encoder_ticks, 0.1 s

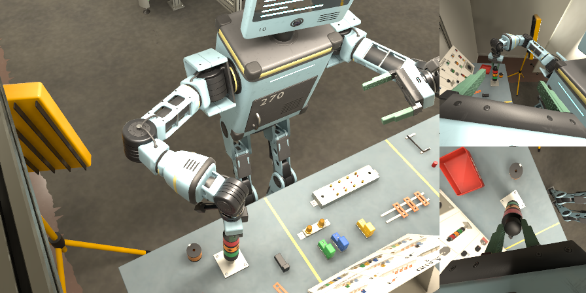R joints 124 65 -109 100 -81 89 142, 450 -398 237, 0 0 -100, -95 32 0, 36. L joints 101 20 -37 77 -55 86 -33, 442 25 572, -25 -91 -34, -96 27 -1, 110. Torso joints 499. Base. Camera 918 -649 1376, -54 25 -80, 45 89 -2
3461,2792,803,3190,1126,3061,3666,36,3202,2274,1623,2929,1418,3025,1676,110,499,0,0,2048

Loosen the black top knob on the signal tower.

3461,2792,803,3190,1126,3062,3666,1,3202,2274,1623,2929,1418,3025,1676,110,499,0,0,2048
